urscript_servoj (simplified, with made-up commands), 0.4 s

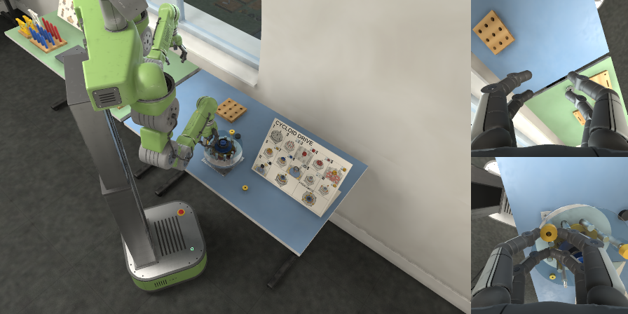R joints -50 -8 32 72 140 118 165, 326 98 140, 0 -1 -100, 90 43 0, 20, tips 19 -19 147, 18 18 146, -18 6 143, -18 -5 142. L joints 58 -27 87 57 113 156 51, 282 519 349, 1 0 -100, -100 6 -1, 56, tips 19 36 146, 18 -36 146, -18 -36 146, -18 36 146. Torso joints 848. Base. Camera 17 -1002 1462, 24 58 -78, 94 -34 4
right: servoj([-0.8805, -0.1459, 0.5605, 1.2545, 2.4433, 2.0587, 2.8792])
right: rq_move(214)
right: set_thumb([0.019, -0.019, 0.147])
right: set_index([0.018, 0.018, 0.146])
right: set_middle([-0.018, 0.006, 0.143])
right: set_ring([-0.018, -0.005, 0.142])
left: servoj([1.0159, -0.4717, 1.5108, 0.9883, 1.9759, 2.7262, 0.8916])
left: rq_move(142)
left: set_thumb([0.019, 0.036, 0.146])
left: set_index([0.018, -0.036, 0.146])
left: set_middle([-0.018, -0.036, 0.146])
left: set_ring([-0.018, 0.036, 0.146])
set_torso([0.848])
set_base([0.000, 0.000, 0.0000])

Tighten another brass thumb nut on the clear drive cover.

right: servoj([-0.8784, -0.1331, 0.5881, 1.2036, 2.4492, 2.0433, 2.4619])
right: rq_move(207)
right: set_thumb([0.019, -0.021, 0.147])
right: set_index([0.018, 0.019, 0.147])
right: set_middle([-0.018, 0.008, 0.143])
right: set_ring([-0.018, -0.008, 0.143])
left: rq_move(141)
set_base([0.000, 0.000, -0.0002])
